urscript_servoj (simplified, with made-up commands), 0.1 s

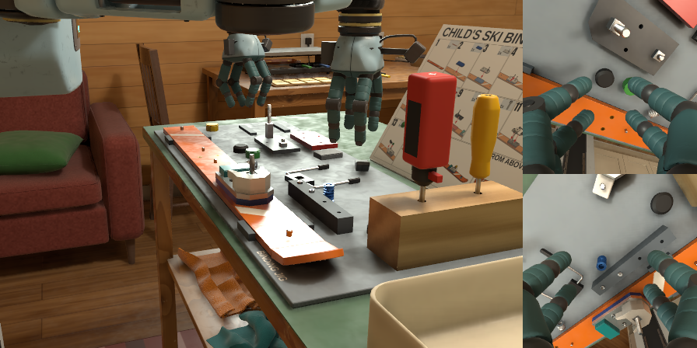R joints 88 48 -85 98 -92 94 2, 494 -235 954, 0 0 -100, -67 -74 0, 69, tips 19 -43 131, 19 42 131, -19 42 131, -19 -42 131. L joints 85 54 -88 109 -88 81 -5, 454 151 933, 0 -15 -99, 52 -85 13, 32, tips 19 24 131, 19 -24 131, -19 -24 131, -19 24 131. Torso joints 679. Base. Camera 89 -955 1140, 32 90 -30, 94 -34 0
right: servoj([1.5278, 0.8442, -1.4841, 1.7108, -1.6061, 1.6440, 0.0333])
right: rq_move(98)
right: set_thumb([0.019, -0.043, 0.131])
right: set_index([0.019, 0.042, 0.131])
right: set_middle([-0.019, 0.042, 0.131])
right: set_ring([-0.019, -0.042, 0.131])
left: servoj([1.4775, 0.9474, -1.5296, 1.9069, -1.5371, 1.4126, -0.0790])
left: rq_move(182)
left: set_thumb([0.019, 0.024, 0.131])
left: set_index([0.019, -0.024, 0.131])
left: set_middle([-0.019, -0.024, 0.131])
left: set_ring([-0.019, 0.024, 0.131])
set_torso([0.679])
set_base([0.000, 0.000, 0.0000])

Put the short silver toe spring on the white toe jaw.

right: servoj([1.5289, 0.8436, -1.4838, 1.7100, -1.6055, 1.6457, 0.0330])
right: rq_move(97)
right: set_middle([-0.019, 0.043, 0.131])
right: set_ring([-0.019, -0.043, 0.131])
left: servoj([1.4813, 1.0927, -1.5436, 1.7652, -1.4621, 1.4020, 0.1937])
left: set_thumb([0.019, 0.025, 0.131])
set_base([0.000, 0.000, 0.0003])
